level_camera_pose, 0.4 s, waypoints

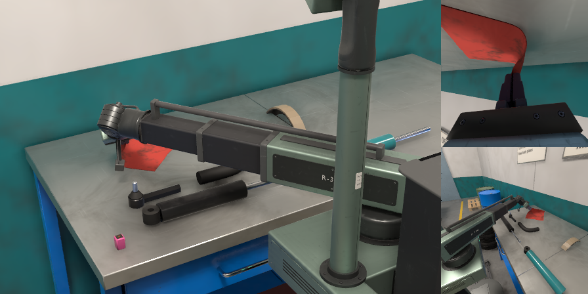R -295 828 1669, -2 64 77, -97 16 -16, 2. Base. Camera 1807, -1 46 89, 100 3 0
R426707667498564577403516484002 B500500500

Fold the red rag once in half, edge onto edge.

R435706667498561579400500498005
